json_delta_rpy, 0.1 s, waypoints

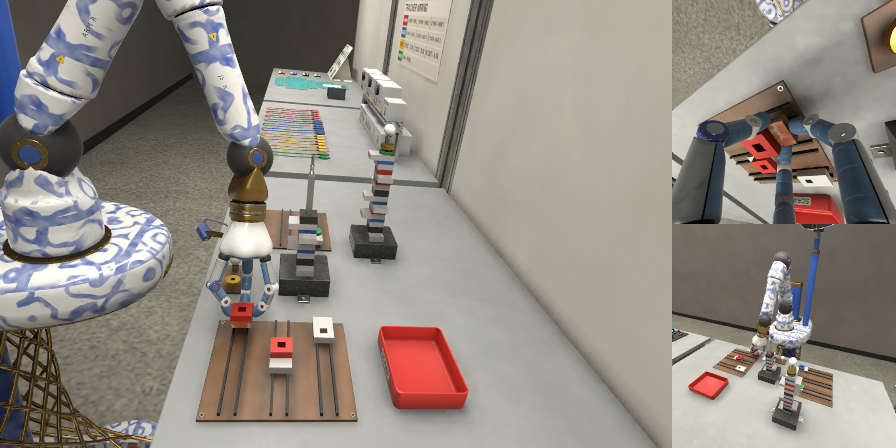R 380 -81 47, 0 -28 -96, 87 48 -14, 27, tips 0 -25 146, 13 7 143, -21 13 146. Base. Camera 441 -706 513, 12 89 -43, 99 -8 10

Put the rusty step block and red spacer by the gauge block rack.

{"arm": {"position": {"x": -1.0, "y": -3.0, "z": -8.4}, "rotation": {"roll": 0.6, "pitch": -0.4, "yaw": -0.1}, "grip": 0.09, "thumb": {"thumb_x": 0.0, "thumb_y": 15.4, "thumb_z": -6.5}, "index": {"index_x": -7.3, "index_y": -4.1, "index_z": -3.6}, "middle": {"middle_x": 15.5, "middle_y": -17.5, "middle_z": -10.1}}, "base": {"forward": 0.6, "left": -0.1, "turn_left": 0.0}}
